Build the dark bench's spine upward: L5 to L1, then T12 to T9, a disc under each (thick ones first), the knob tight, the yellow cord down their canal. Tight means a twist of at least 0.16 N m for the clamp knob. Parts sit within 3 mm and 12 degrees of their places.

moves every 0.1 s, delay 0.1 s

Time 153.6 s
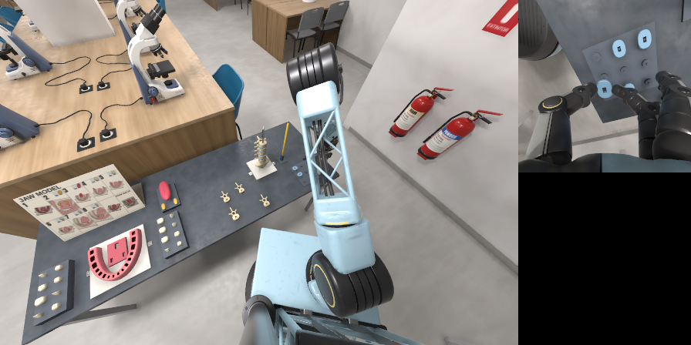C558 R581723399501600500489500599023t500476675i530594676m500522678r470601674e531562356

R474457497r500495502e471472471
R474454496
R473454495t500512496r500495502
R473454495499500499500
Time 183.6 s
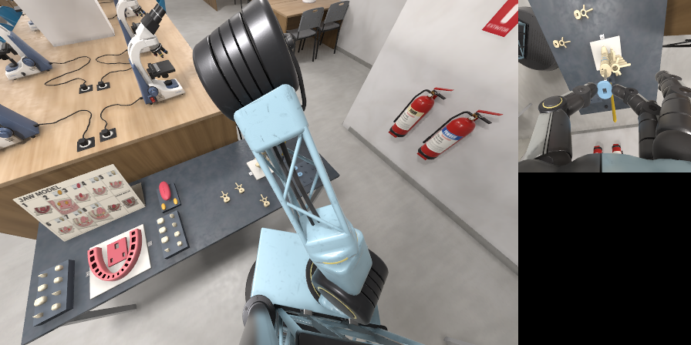C558 R505654418500600500475500597023t500476675i530594676m500522677r470594676e497537313

hold
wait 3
R500500499
R500501500
R499502500500499500500
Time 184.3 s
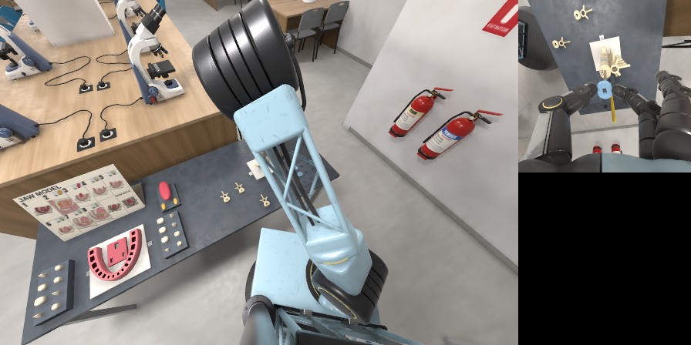C558 R505654418500600500474500597023t500476675i530594676m500522677r470594676e497537313

R500504500
R500506500
R500508500
R500510500
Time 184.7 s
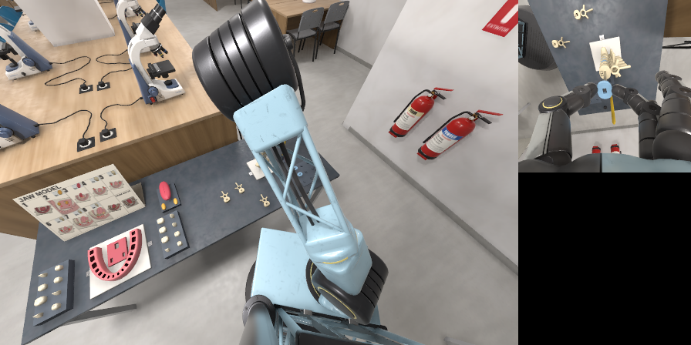C558 R505656418500600500474500596023t500476675i530594676m500522677r470594676e496538314

R500510500
R501509500
R501508500
R500506499
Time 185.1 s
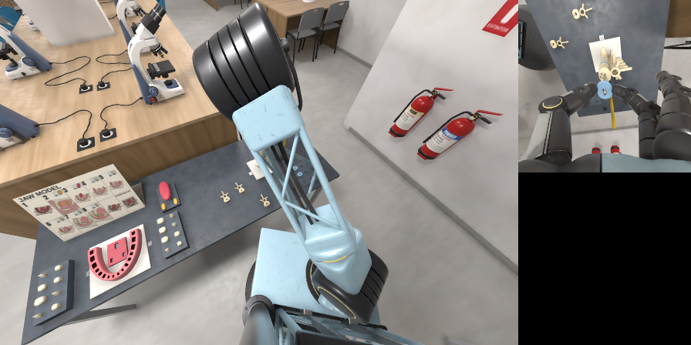C558 R505660418500600500474500596023t500476675i530594676m500522677r470594676e496539316

R500504499
hold
hold
hold
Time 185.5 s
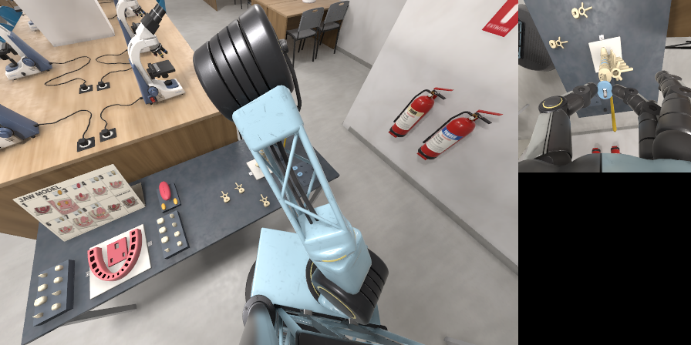C558 R505662418500600500474500596023t500476675i530594676m500522677r470594676e496539316

R500506499
R500513499e495506504
R500522500e493510508
R499527500e494512511
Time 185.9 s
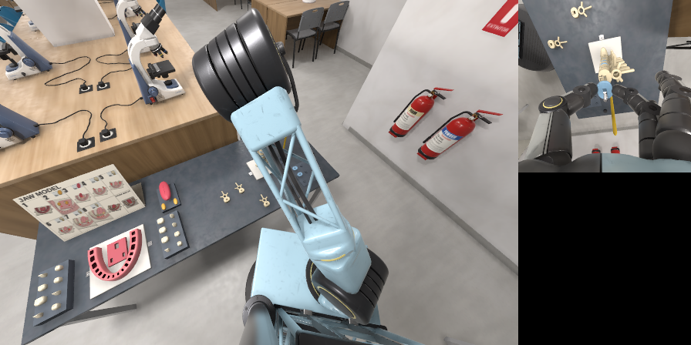C558 R505668418500600500474500596023t500476675i530594676m500522677r470594676e494542318

R499527499e495511510
R499523499e496509508
R499515499500500501500e498506506
R499508499
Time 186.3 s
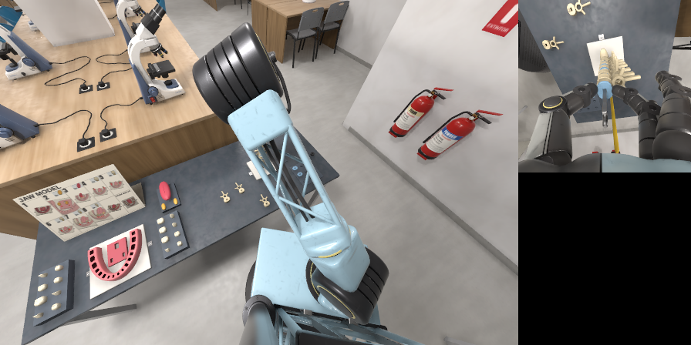C558 R505677418500600499474500596023t500476675i530594676m500522677r470594676e493546322

R500504499
hold
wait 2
Rt500506498m500490497
Rt500499500m500499500
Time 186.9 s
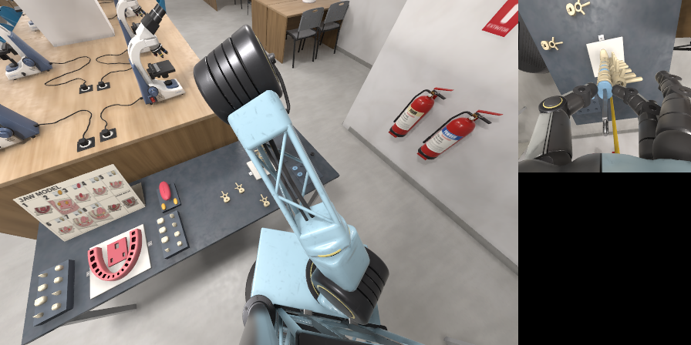C558 R505678418499600500474500596023t500476675i530594676m500523677r470594676e492546322

Rm500501500
Rt500499500
Rt500499500
R500500500t500499500m500500499
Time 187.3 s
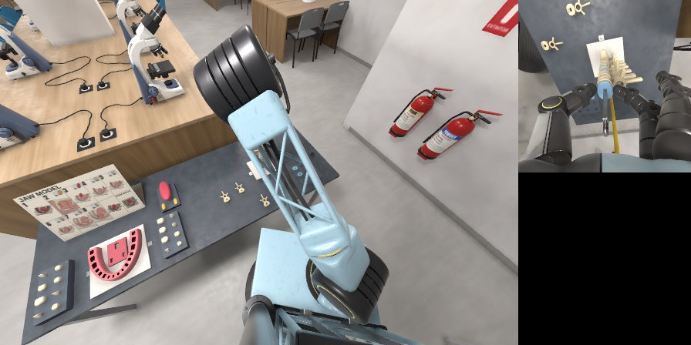C558 R505678418499600500474500596027t500474675i530594676m500525678r470594676e493546322

Rt500494500i500502499m500504500r500502499
Rt500489500i500515492m500510500r500515492
Rt500489500i500520489m500511500r500517491
Ri500517490m500507500r500517490
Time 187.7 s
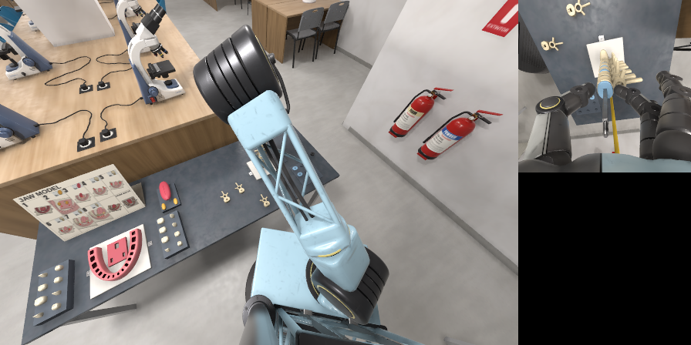C558 R505678418499600499474500596040t500468675i530602672m500531677r470602673e492546322

Ri500514490r500515489
Rt500497501i500512491m500502501r500513490
R497497499r500510492
R491495497t500498500i500505496
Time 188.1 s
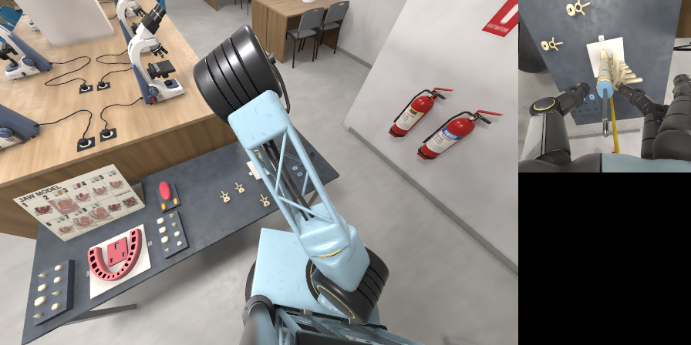C558 R504677418499600499474500596052t500461676i530623659m500536678r470622659e492546322

R481490494500502499500
R470488490500504499500i500501499
R460494483501509499500
R455503477501514499500e472504474
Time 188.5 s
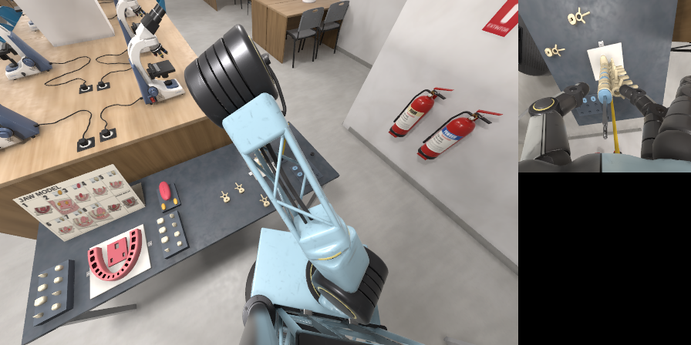C558 R495674415500600500478500598053t500461676i530624657m500537678r470624657e487545315

R455514474500517499500e468510475
R458523473500518499500
R466529472501519500500
R471532470501519500500
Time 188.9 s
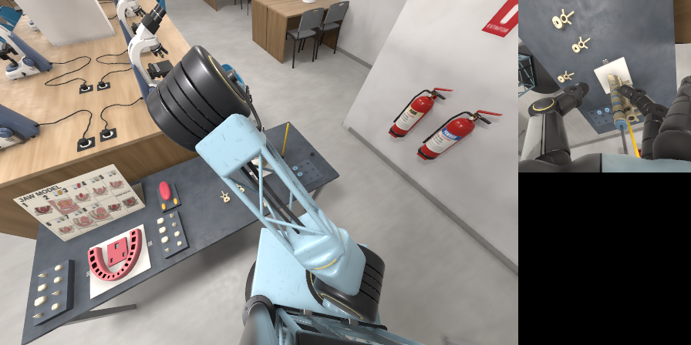C558 R476681403502600501504499600053t500460676i530625657m500537678r470624657e475550305

R476535469500518500500e475516483
R479538468500518501500e476517483
R481540467501518501500
R483540468501518501500
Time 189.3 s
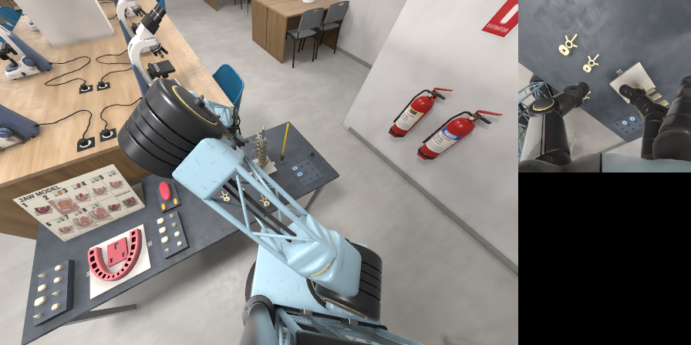C558 R465699388502600501536499593053t500460676i530625657m500537678r470624657e464557297

R484540469501519500500
R486541469501519500500e478521485
R485539469501518500500e479522485
R485538469501518500500e481522485
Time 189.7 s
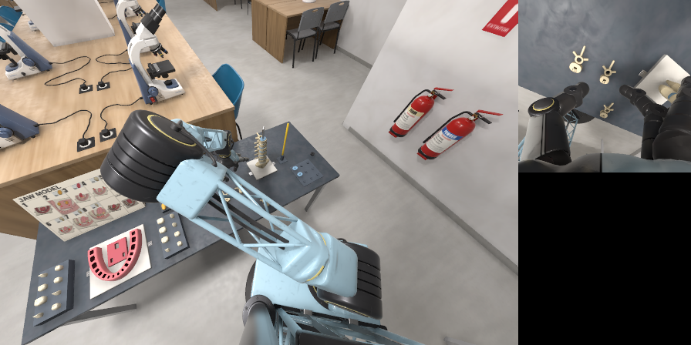C558 R458717375502600502561497579053t500460676i530625657m500537678r470624657e455566291

R485537470501519500500e482522485
R486535471500518500500e482523485
R487531476500515501500e485521487
R490526482501512501500
